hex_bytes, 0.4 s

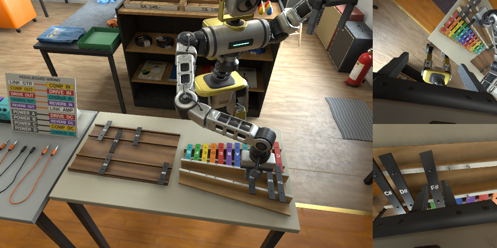R 245 779 507, 0 100 0, -99 0 14, 28. L 437 315 750, 0 100 0, -94 0 -34, 110. Base. Camera 852, 0 70 71, 100 0 0

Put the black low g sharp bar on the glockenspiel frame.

78298E69D800800800BDD800800800800800800000800800800
